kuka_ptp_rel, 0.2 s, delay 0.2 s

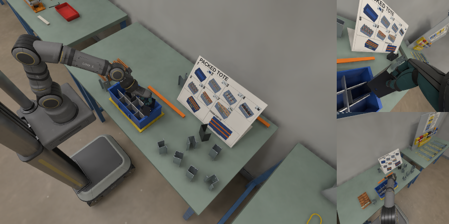R joints 19 4 -20 116 -25 27 40, 386 -299 203, 0 -1 -100, 50 -86 0, 0, tips 12 34 104, 17 45 105, 3 44 106. Torso joints 585. Base. Camera 78 -789 1031, 36 38 -85, 74 -68 0

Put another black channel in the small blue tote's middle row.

PTP_REL {A1 0.50, A2 -1.51, A3 -0.13, A4 1.46, A5 9.86, A6 -0.66, A7 -15.23}
GRIP(0.1)
